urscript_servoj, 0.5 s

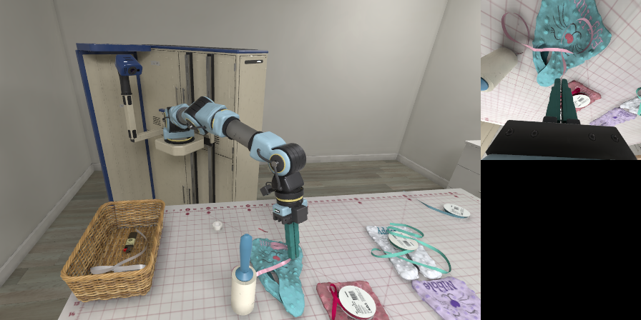R joints 32 69 37 37 -38 66 12, 912 -422 1006, 25 -10 -96, 36 93 0, 2. Torso joints 730. Camera 1071 -896 1482, -52 74 -42, 81 59 3
servoj([0.5504, 1.2042, 0.6489, 0.6401, -0.6676, 1.1476, 0.2082])
rq_move(250)
set_torso([0.730])

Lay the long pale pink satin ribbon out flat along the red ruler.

servoj([0.5577, 1.1237, 0.6277, 0.7219, -0.6705, 1.1289, 0.2707])
rq_move(245)
